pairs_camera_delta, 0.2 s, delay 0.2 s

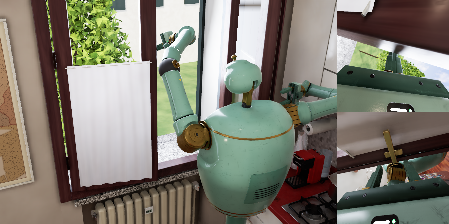R 572 -69 1979, -79 26 -56, -1 90 44, 55. L -67 -319 1999, -76 21 62, -31 -95 -5, 0. Camera 2423, 0 -90 -44

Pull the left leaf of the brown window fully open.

R: position x=-1 y=+0 z=-2 rotation rx=+0.1 ry=+0.1 rz=+0.0 | L: position x=+20 y=+40 z=-81 rotation rx=-1.2 ry=+6.0 rz=-2.8
